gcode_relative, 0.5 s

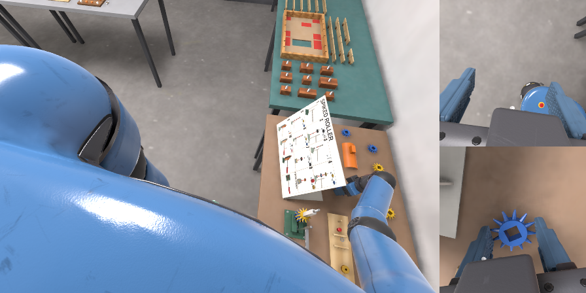R 579 -346 822, 7 10 -99, 80 -60 0, 56. L 183 518 1035, 40 15 -91, 34 -94 0, 94. Base. Camera 85 32 1723, 39 23 -89, 51 -86 0

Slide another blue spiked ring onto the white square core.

T1 G91 G1 X-0.1 Y-0.3 Z21.0 A0.0 B0.0 C0.0 S49.7
T2 G91 G1 X-0.3 Y-0.3 Z20.5
